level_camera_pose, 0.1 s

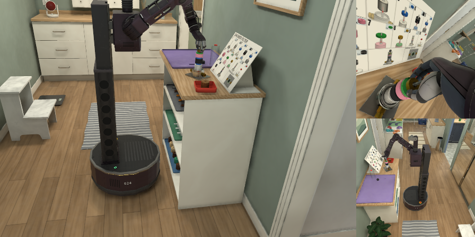R 158 428 1763, 0 100 0, 61 0 -80, 24, tips 11 22 104, 20 57 105, 5 59 105, -9 35 47, -18 35 43. Base. Camera 1463, 2 46 89, 100 -5 0
R540607691500600500561500420024t500500500i500500500m500500500r500500500l500500500 B500500500

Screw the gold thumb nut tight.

R539607691500600500583500444030t500496500i500505500m500504500r501499501l501499500
